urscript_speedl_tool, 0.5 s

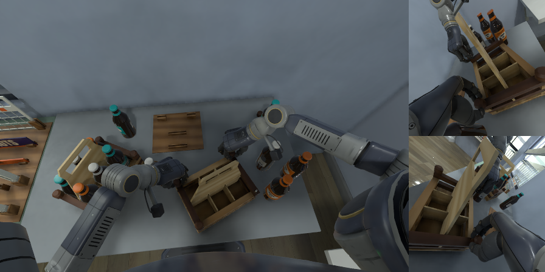R 100 665 301, -1 100 0, -99 -1 -10, 12, tips 16 32 124, 23 54 124, 3 64 126, -10 43 56, -22 42 51. L -93 663 200, 1 100 0, -79 0 -61, 19, tips 15 -29 124, 24 -63 126, 6 -63 125, -10 -43 56, -22 -42 51. Base. Head -6 60. Camera 775, 0 87 50, 100 0 0

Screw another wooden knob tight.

speedl(in_tool([0.000, 0.001, 0.000, 0.00, 0.00, 0.58]), a=5) # right
rq_move(255) # right
set_thumb([-0.002, 0.000, 0.000]) # right
set_index([0.000, 0.000, 0.000]) # right
set_middle([0.000, 0.000, 0.000]) # right
set_ring([0.000, 0.000, 0.000]) # right
set_little([0.000, 0.000, 0.000]) # right
speedl(in_tool([0.000, 0.000, 0.000, 0.00, 0.00, 0.00]), a=5) # left
rq_move(244) # left
set_thumb([0.000, 0.000, 0.000]) # left
set_index([0.000, 0.000, 0.000]) # left
set_middle([0.000, 0.000, 0.000]) # left
set_ring([0.000, 0.000, 0.000]) # left
set_little([0.000, 0.000, 0.000]) # left
set_base([0.000, 0.000, 0.000])
set_head([0.00, 0.00])
